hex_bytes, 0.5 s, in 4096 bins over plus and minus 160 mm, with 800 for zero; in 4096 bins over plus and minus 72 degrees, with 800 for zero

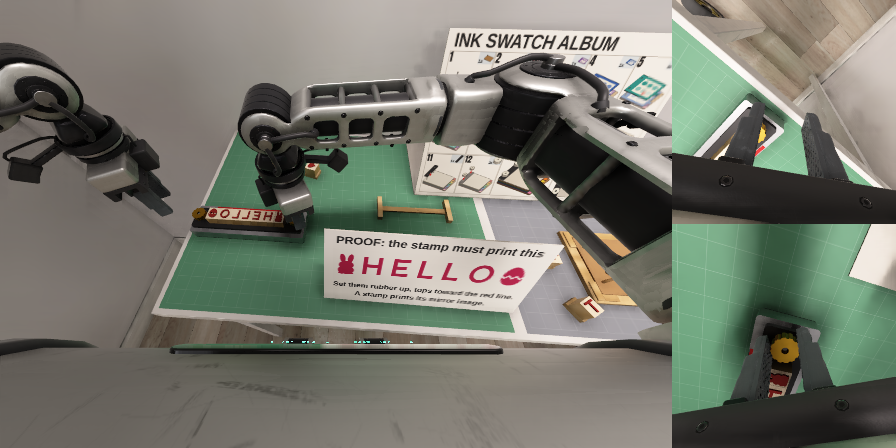R -78 372 240, 0 100 0, 42 0 -91, 25. L -327 339 256, 0 100 0, -44 0 90, 36. Base. Head 0 59. Camera 419, 0 86 52, 100 0 0

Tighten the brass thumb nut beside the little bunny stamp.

7FF8198008027FCA8FCF3800800800800800800ABD800800800800800
